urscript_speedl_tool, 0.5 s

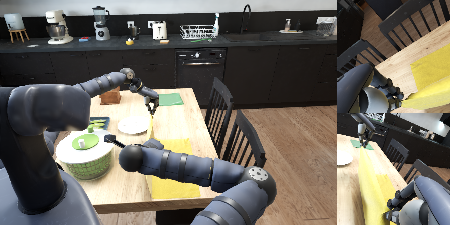R -79 544 633, -11 91 40, 56 -27 78, 0, tips 14 41 125, 24 49 125, 6 50 126, -10 43 56, -22 42 51. L -92 551 998, 0 100 2, -97 1 -23, 0, tips 14 -41 125, 24 -50 126, 5 -47 126, -10 -43 56, -22 -41 51. Camera 1488, -1 49 87, 100 1 0

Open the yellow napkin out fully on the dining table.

speedl(in_tool([0.017, -0.058, 0.086, 0.03, 0.01, -0.02]), a=5) # right
rq_move(254) # right
set_thumb([0.000, 0.000, 0.000]) # right
set_index([0.000, 0.000, 0.000]) # right
set_middle([0.000, 0.000, 0.000]) # right
set_ring([0.000, 0.000, 0.000]) # right
set_little([0.000, 0.000, 0.000]) # right
speedl(in_tool([-0.008, 0.055, 0.089, -0.21, 0.12, 0.00]), a=5) # left
rq_move(255) # left
set_thumb([0.000, 0.000, 0.000]) # left
set_index([0.000, 0.000, 0.000]) # left
set_middle([0.000, 0.000, 0.000]) # left
set_ring([0.000, 0.000, 0.000]) # left
set_little([0.000, 0.000, 0.000]) # left
